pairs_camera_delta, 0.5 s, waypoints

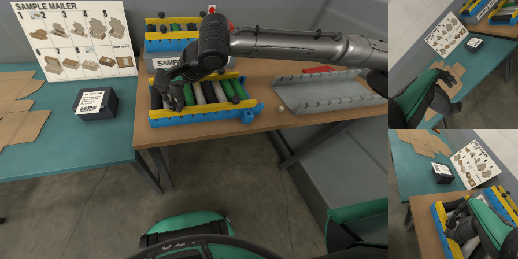R -64 -75 418, -3 58 82, -77 -54 35, 18, tips 16 23 125, 15 68 126, 7 45 70, -10 42 62, -22 41 56. L -591 76 146, -3 57 82, -2 82 -57, 46, tips 15 -16 124, 24 -78 126, 7 -77 125, -10 -40 66, -22 -39 59. Base. Head -10 45. Camera 1243, 3 -58 -81

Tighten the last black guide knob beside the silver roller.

R: position x=+0 y=+0 z=+0 grip=-13 thumb thumb_x=-18 thumb_y=+10 thumb_z=-1 index index_x=+17 index_y=-10 index_z=-1 ring ring_x=+0 ring_y=+0 ring_z=+0 little little_x=+0 little_y=+0 little_z=+0 | L: position x=+0 y=+0 z=+0 grip=-1 thumb thumb_x=+0 thumb_y=-1 thumb_z=+0 index index_x=+0 index_y=+0 index_z=+0 middle middle_x=+0 middle_y=+0 middle_z=+0 ring ring_x=+0 ring_y=+0 ring_z=+0 little little_x=+0 little_y=+0 little_z=-1 | head pan=-0.2 tilt=+0.0
